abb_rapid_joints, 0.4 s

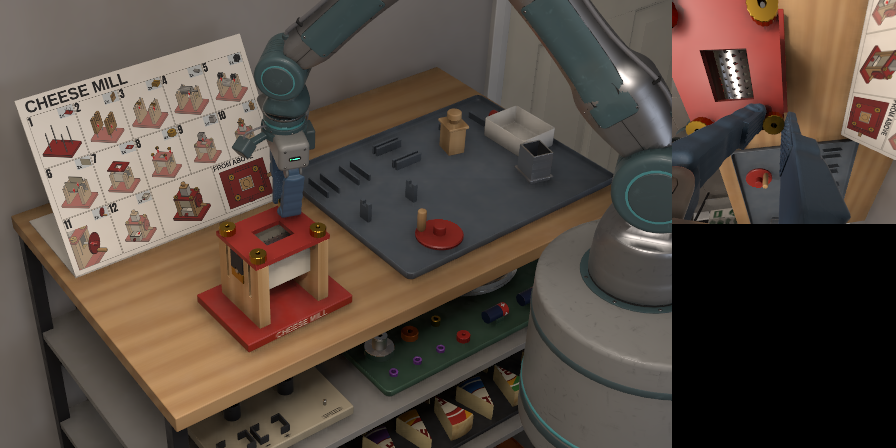R joints -37 34 104 -8 39 150, 490 321 153, 10 -4 -99, 95 -28 11, 24. Torso joints 269. Base. Camera -759 1073 1165, 67 -46 -59, -56 -83 1
MoveAbsJ [-37.3,33.8,103.5,-8.3,39.4,150.1], vmax, fine, tool0;
g_MoveTo 24.3;
Set_torso [269.0];
Set_base [0.0,0.0,0.0];

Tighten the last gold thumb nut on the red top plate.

MoveAbsJ [-37.3,33.9,103.1,-8.8,40.6,159.7], vmax, fine, tool0;
g_MoveTo 34.4;
Set_base [0.0,-0.2,0.0];
